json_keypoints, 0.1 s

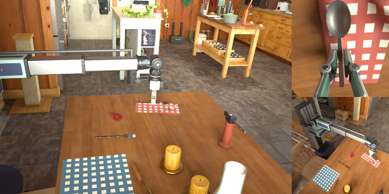R 987 -48 785, -1 0 -100, -21 -98 0, 11. Base. Camera 644 -1291 1418, 21 88 -43, 98 -21 5
{"arm": {"points": [987.9, -47.6, 905.0, 990.6, -32.6, 785.0, 984.0, -62.8, 785.1]}, "base": [0.0, 0.0, 0.000]}

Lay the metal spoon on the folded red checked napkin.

{"arm": {"points": [987.2, -47.3, 898.5, 989.0, -37.7, 778.5, 984.7, -57.3, 778.6]}, "base": [-0.1, 0.0, 0.000]}
